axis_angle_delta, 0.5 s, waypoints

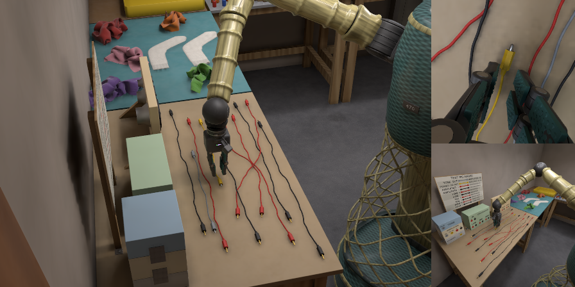R 730 -350 51, 0 0 -100, 91 -41 0, 22. Base. Camera 1555 804 1193, -47 -66 -59, -80 60 -3

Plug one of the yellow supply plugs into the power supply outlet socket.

position: 0.0 0.1 -3.5; rotation: -0.57 -0.33 0.75 0.7
